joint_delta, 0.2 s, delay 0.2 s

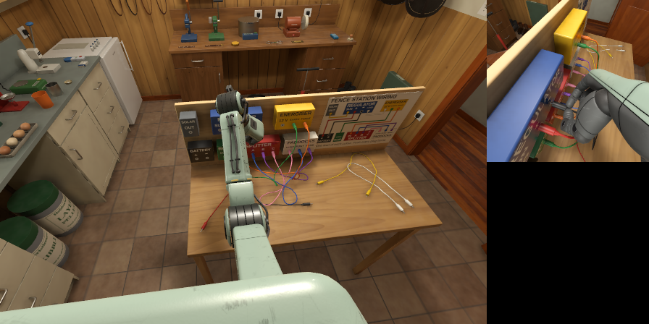R joints -91 47 76 -21 -102 94, 121 742 258, -28 42 -86, 95 0 -31, 0, tips 21 45 129, 25 66 131, 8 54 76, -13 51 68. Torso joints 729. Base. Head 83 48. Camera 40 77 847, 8 66 -74, 99 -12 0

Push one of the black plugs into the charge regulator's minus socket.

R498513474501513506501t502510495i502489494m500500500r500499500 B500500500
